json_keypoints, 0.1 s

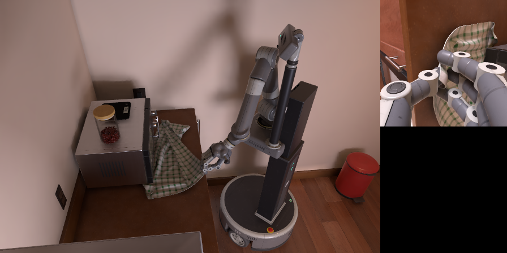R 137 533 1018, 37 53 -76, 57 52 64, 0, tips 0 -7 175, 30 -1 176, 0 13 180, -30 -2 176. Camera -479 1373 2166, 50 -58 -64, -77 -64 -1
{"arm": {"points": [92.5, 469.2, 1109.2, 131.4, 527.4, 1011.2, 142.8, 537.7, 1023.9], "thumb": [0.0, -7.2, 174.7], "index": [30.3, -0.5, 175.5], "middle": [0.0, 13.5, 180.5], "ring": [-30.3, -2.5, 176.0]}}

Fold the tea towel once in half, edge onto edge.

{"arm": {"points": [115.4, 481.6, 1125.7, 142.3, 537.4, 1022.4, 154.7, 548.4, 1033.6], "thumb": [0.0, -0.4, 172.1], "index": [30.3, -0.7, 175.4], "middle": [0.0, 1.8, 176.1], "ring": [-30.3, -1.9, 176.4]}}
